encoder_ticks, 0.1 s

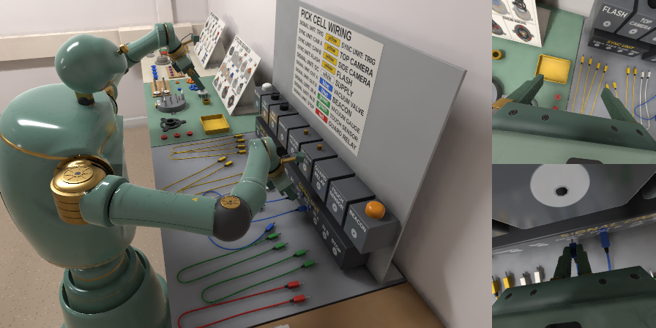R joints 97 30 -91 93 83 -88 94, 643 -128 54, 50 0 -87, 0 -100 0, 12. L joints 97 84 -50 126 128 -117 80, 454 381 256, 50 0 -87, 0 -100 0, 110. Torso joints 228. Camera 281 -844 742, 23 78 -58, 96 -29 0
3155,2386,1012,3103,2994,1046,3116,12,3147,3000,1477,3486,3508,720,2961,110,228

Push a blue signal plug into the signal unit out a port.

3151,2372,1019,3062,2990,1062,3083,0,3146,2998,1476,3483,3506,720,2959,110,227
